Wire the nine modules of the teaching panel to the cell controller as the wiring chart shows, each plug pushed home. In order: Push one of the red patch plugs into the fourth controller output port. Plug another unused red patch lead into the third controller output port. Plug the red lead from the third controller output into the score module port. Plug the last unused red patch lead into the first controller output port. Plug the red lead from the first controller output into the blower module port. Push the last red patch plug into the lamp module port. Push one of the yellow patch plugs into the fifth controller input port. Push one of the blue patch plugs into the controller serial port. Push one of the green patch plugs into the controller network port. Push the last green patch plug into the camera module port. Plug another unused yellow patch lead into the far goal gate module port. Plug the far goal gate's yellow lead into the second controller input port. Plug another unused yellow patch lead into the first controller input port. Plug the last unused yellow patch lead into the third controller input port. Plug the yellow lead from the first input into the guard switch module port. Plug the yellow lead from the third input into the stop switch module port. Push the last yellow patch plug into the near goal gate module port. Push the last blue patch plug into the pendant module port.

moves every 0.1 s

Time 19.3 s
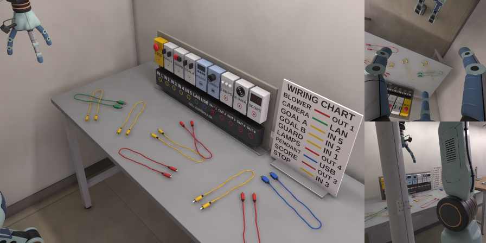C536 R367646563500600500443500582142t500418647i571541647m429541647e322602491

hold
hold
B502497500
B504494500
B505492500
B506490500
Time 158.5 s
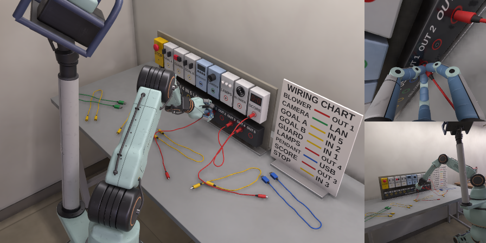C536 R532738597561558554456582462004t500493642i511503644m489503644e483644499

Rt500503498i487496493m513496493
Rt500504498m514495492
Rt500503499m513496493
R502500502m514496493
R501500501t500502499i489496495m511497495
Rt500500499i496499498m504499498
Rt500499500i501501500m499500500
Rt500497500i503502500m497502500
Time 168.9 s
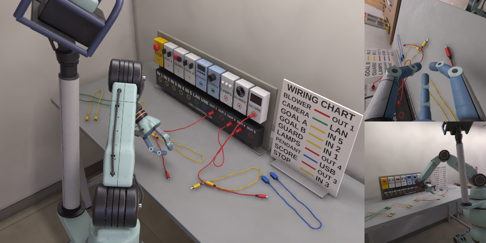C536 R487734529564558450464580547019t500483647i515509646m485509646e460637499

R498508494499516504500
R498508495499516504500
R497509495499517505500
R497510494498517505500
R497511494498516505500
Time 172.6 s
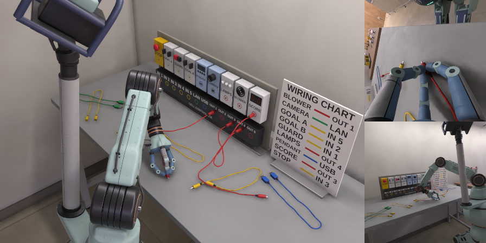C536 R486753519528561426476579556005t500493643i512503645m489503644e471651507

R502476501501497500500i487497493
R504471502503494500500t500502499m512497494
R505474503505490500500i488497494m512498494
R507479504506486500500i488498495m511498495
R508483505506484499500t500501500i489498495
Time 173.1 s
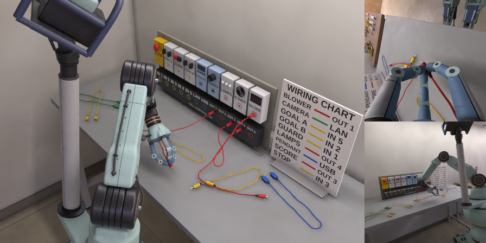C536 R489741521540567438465574557005t500492643i512504645m489503644e469639499

R509484506505484499500m511499495
R508485506505484500500i489498495m510499496
R508485506505484500500t500500499i490499496m509500497
R509484505505484499500t500499500i491500496m508500497
R509484506505484499500t500498501i492500497m507500497
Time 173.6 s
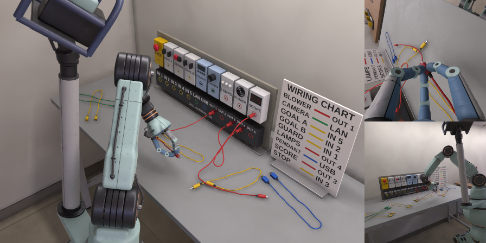C536 R495732525557572460449569551006t500492643i512504645m488504645e467628489

R509484507505483500500t500500501i493499497m507499497
R510484507505483500500t500501499i492498496m508498496
R511484507504484499500t500502499
R512485507504484499500t500500499i493499497m507499497
R514487509504483499500
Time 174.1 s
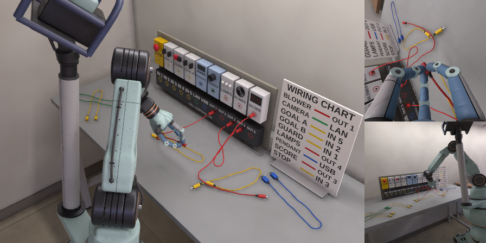C536 R501724530566574485435566538006t500492643i512504645m488504645e468618478

R516489511503483498500t500501500i492498497m508499497
R517491513503483498500t500503499i490497495m510498495
R518492515503484498500t500504498i488496494m512497494
R519491514502484497500t500503499i489497495m511497495
R520490515501483497500t500501500i491498496m509498496
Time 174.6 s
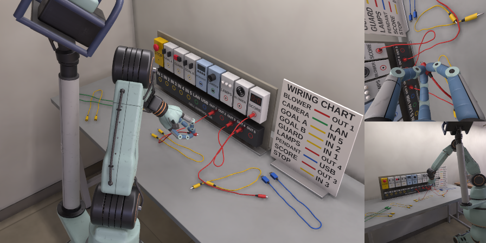C536 R511719538570571510429567519005t500493643i512504645m489503645e471614470

R520490515501483497500t500499500i492499496m508499496
R520490516501483497500t500499500i493499497m507499497
R520490515500483496500t500498501i495500498m505500498
R521490515499483495500i494500498m506500498
R522492515499483495500t500501500i493499497m507499497
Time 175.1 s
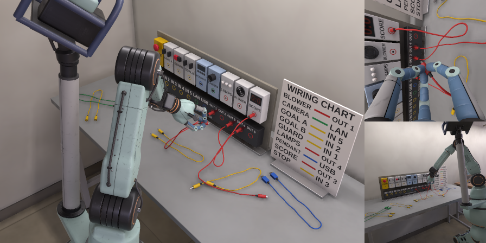C536 R523713547568566532431572496007t500491644i512504645m488504645e475612464

R523495514498484495500t500501500
R524497513497484495500i494499497m506499497
R525498513497484494500t500499501i494500498m505500498
R525498513496484494500t500498500i495500498
R525498513495485494500t500498501i496501499m504501499
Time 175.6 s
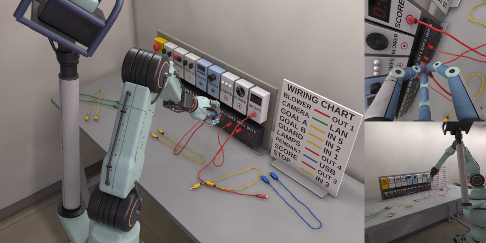C536 R536712555562563547444577471007t500491644i512504645m488504645e480613464

R527498514495486494500t500498501i497501499m503501499
R528498516496486494500t500496502i500503501m500503501
R526498516497489495500m500503502
R522498516498494497500i500503501
R517500513499497499500m500502501
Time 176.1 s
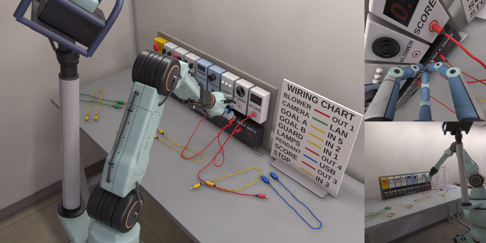C536 R549711563558561554457579456012t500487646i512508647m488508647e486617468

R512500509i499500500m500500499
R506500505i500499500m500499499
hold
hold
hold
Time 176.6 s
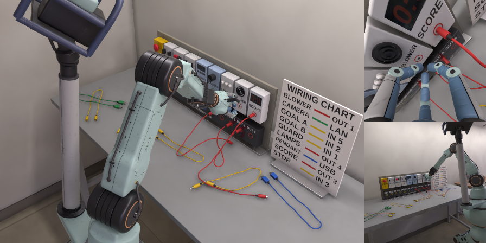C536 R552711565558561554457579456012t500486646i512507647m488507646e488618469

hold
hold
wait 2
R495501496500502501500t500497500i502501500m498501500
R488501491499505503500t500493500i505503500m495503500
R482501486498508504500t500493500i506504500m494504500
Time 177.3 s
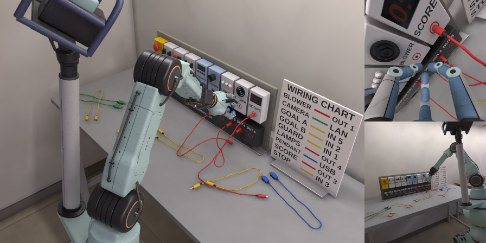C536 R549711563558563552454578457016t500484646i514508647m486508646e486617468

R477503482497511505500t500495500
R473511484496512506500t500495500i505503500m495503500
R471521488496512507500
R472530494496511507500
R474533498496510505500
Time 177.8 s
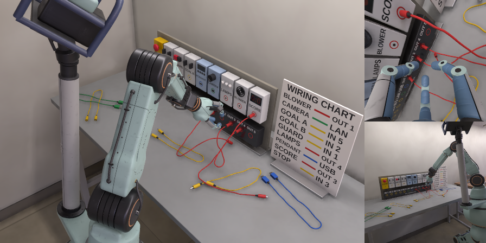C536 R535720556560572536438570464031t500476646i520512646m480512646e482617470

R478531499497508504500
R483525499498506504500
R487519499499505503500
R491512499499503502500
R495507500499502501500
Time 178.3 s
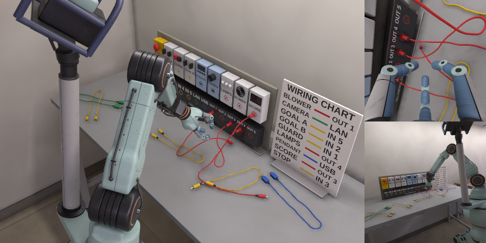C536 R526732555559576526430565469032t500476646i521512647m479512646e480622479

hold
R500500500
hold
R500501500i499500500
R503509501t500503499i495497498m504497498
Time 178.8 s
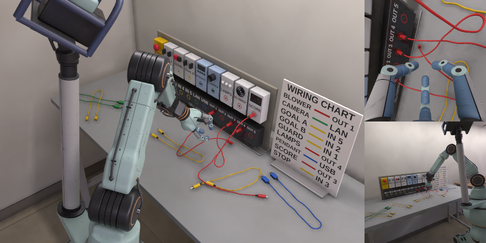C536 R526733555559576525430565470031t500476646i520512646m479512646e480622479

R506518501t500503500i498498500m502499500
R505521502500499501500t500502499i497498499m503498499
R503519502t500501501i500500501m500500501
R502513500500500500500t500502499i496498499m503498499
R500508500t500500501i501501501m500500501
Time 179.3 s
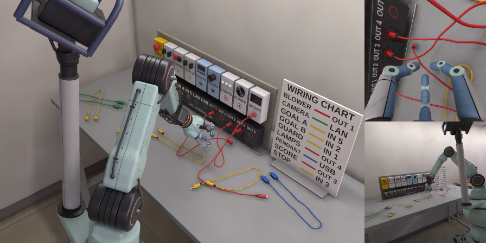C536 R528743556559577526430564469024t500479646i517509646m483510646e482627484

Rt500502499i496498499m504498499
R500501500t500499501i502501501m499501501
hold
Rt500503501i497498501m502499501
Rt500504500
Rt500505500m504498500
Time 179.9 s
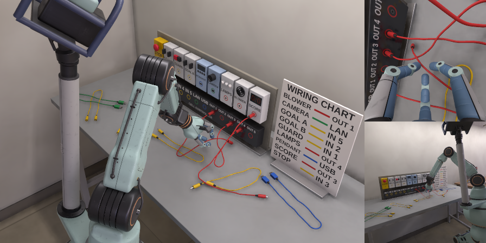C536 R528743556559577526430564469020t500481647i515509647m484509647e483628485

Rt500505500i495497500m504497500
Rt500505500i495497500m504497500
Rt500505500i495497500m504498500
Rt500505500i494497500m505498500
Rt500505500i494497499m505498500
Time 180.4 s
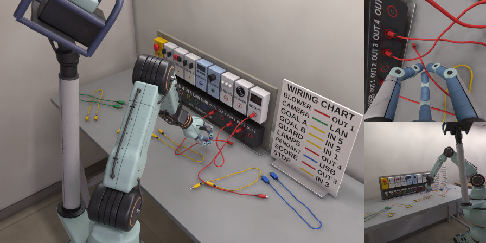C536 R528743556559577526430564469007t500488647i509505647m490506647e483628485

Rt500506499i494496499m505497500
Rt500507499i494496499m505497500
Rt500507499i493495499m506497499
Rt500508499i497498498m507496499
Rt500505498i494496497m504498498
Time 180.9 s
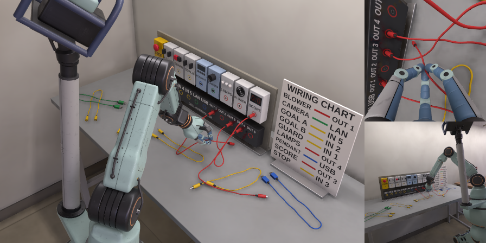C536 R528743556559577526430564469002t500490649i507505650m492504649e483628485

Rt500510495i488493493m510495494
Rt500513493i482489490m514492491
R499497500t500515492i480488488m517490490
R498491499500501500500
R496484498
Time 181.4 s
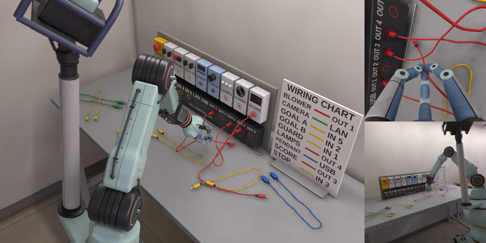C536 R527741555559577525429564470000t500491649i507504649m494503648e482627484

R494478498500501500500
R492474498500502500500
R490470498499503500500
R487470496499504500500
R483473494500505500500
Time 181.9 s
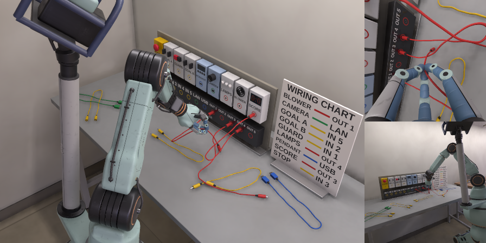C536 R523727554560577522428564473000t500492648i507502649m493502648e478620477

R479476492500506500500
R477479490500507500500
R475485488500508500500
R474492487499509500500
R473498486499510500500
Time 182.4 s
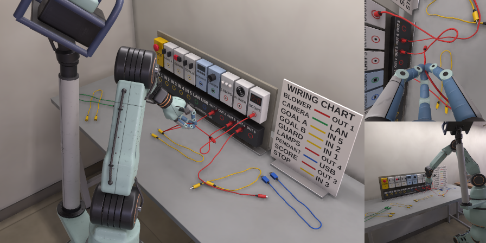C536 R510717548563577514425564483000t500492648i507502649m494502648e472615471

R473503484500510500500
R476505485500509500500
R479505487499508500500
R483504491499507501500
R488502494500505501500
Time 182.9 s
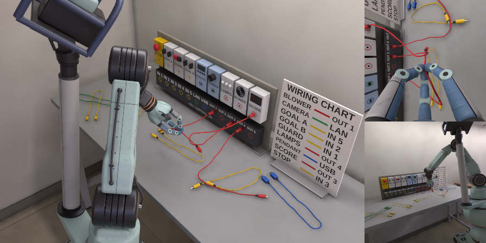C536 R497719540564577504424564495000t500492648i507502649m494502648e467615472

R493501496
R497501498499501500500
hold
hold
hold
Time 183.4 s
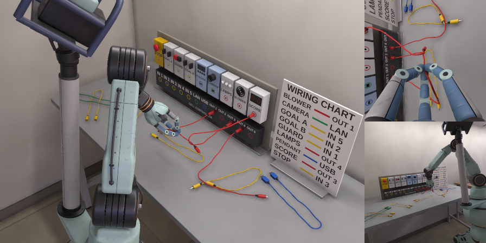C536 R495720539564577502423564496000t500492648i507502649m494502648e467615473

R499497503
R497494507
R496492512
R496490515
R496487518
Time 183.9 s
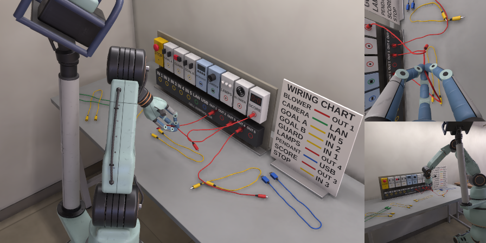C536 R494716544564577502423564496000t500492648i507502649m494502648e466616474

R495486520
R494487521
R494487521
R494486521
R494486522
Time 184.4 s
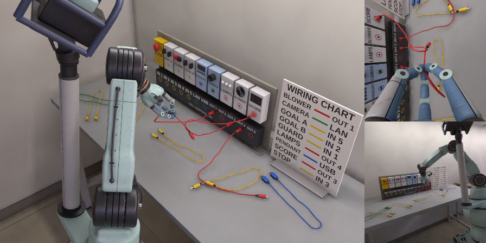C536 R491709555564577502423564496000t500492648i507502649m494502648e464619479

R494488519
R495491515
R497492510
R498494507
R499497504
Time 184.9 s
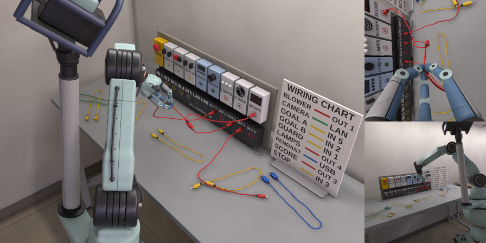C536 R488703563564577502423564497000t500492648i507502649m494502648e462621483

hold
hold
hold
hold
hold
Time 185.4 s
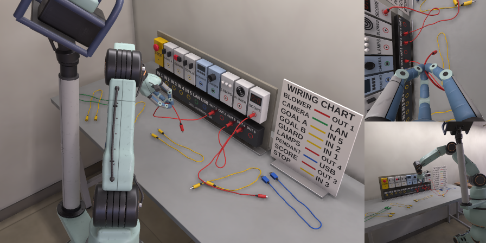C536 R488703563564577502423564496000t500492648i507502649m494502648e462622483

hold
R498503496
R496506491501501500500
R495508486500502500500
R495511482500502500500
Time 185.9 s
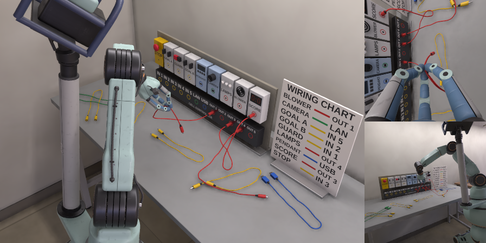C536 R487706559564577501423564498000t500492648i507502649m494502648e462620481

R494513479500503500500
R493514477500503500500
R493515476499503500500
R493516475499503500500
R492516476500503501500
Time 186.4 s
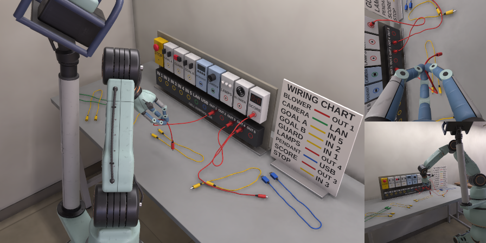C536 R483714547564576498424565502000t500492648i507502649m493502648e461618478

R491516477500503501500
R490519480499504500500
R488522484499505500500
R487525491500505500500
R487525497500504500500
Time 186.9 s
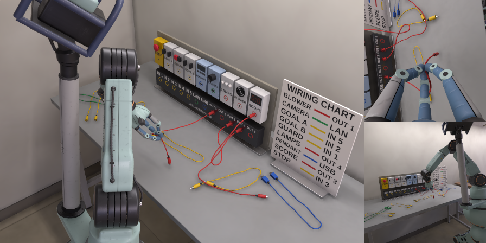C536 R477725537564576493424564507000t500492648i507502649m494502648e459619480

R486526500500504500500
R485527502500504499500
R484527502499504498500
R484525502499504498500
R484525503500504498500
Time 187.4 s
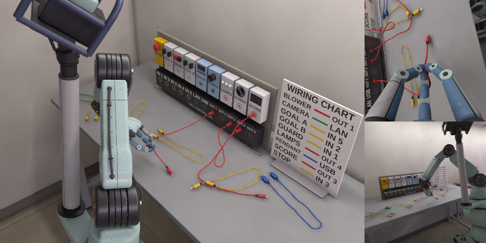C536 R469739537566574488427567513000t500492648i507502649m494502648e452629491

R484525502500503498500
R485522502500503498500
R488518502500502499500
R491514501500502500500
R494509501500501500500i481491488m516493490
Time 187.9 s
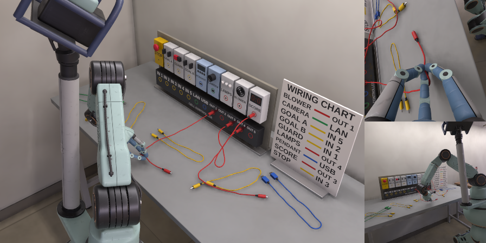C536 R462750538567572484430569516000t500492648i507502649m494502648e445639499

R497504501t500508495i488495492m509497493
R499501500500500500500t500495497i502503496m497504497
Rt500486498i512508497m488509498
Rt500484499i513509498m486509499
Rt500485501i513508500m485509501
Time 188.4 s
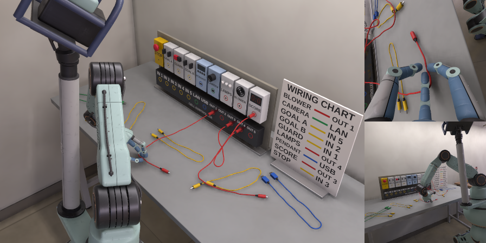C536 R461751538567572483430569516018t500481646i514508646m486508646e445639499

Rt500495501i506504501m492505501
Rm498502501
Rt500502500m501500500
Rm502499500
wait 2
R504498498500502499500t500503499i497498499m502498499
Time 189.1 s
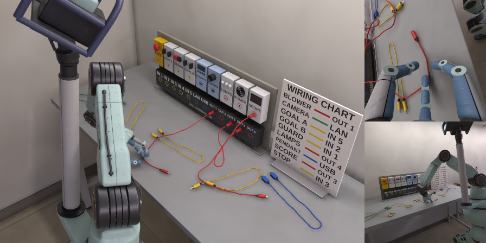C536 R461751538567572483430569517031t500477647i521512647m480512646e445639499

R509495495499505498500t500506498i492495497m506496497
R514491492499508496500t500501499i498499499m502499499
R517488490499509495500t500503499i495497498m505497498
R520486487498511495500t500498501i501501501m498501501
R522485486497513495500t500503500i497498499m502499500
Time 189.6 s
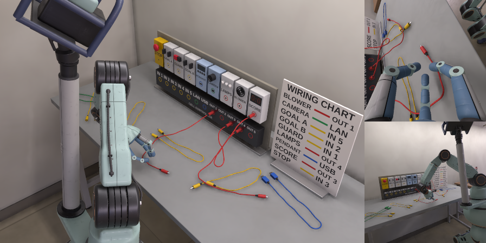C536 R470745532568566470439575526021t500480646i516509645m484509645e449638499

R523487486498513495500t500498501i502501501m497502502
R521491486498512495500t500502499i497498499m503499499
R513504491498507496500t500501501i500500502m501500502
R504516498t500502500i498499500m502499500
R500519500t500505498i494497497m506497497
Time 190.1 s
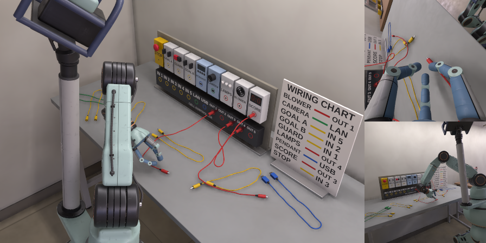C536 R477746528567561459448579532018t500482646i514508646m485509646e454640501

R500514500t500501500i498499500m501499500
R500507500t500499501i502501501m499500501
hold
Rm498501501
hold
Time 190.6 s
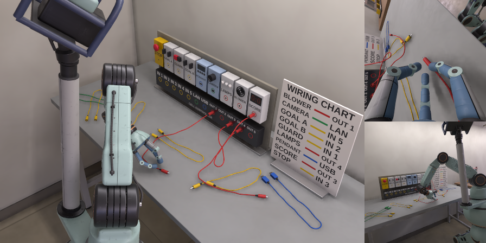C536 R477749528568561459448579532019t500482646i515508646m485508646e453643503

R501500499
R509502494
R516503489
R513505490
R508508494
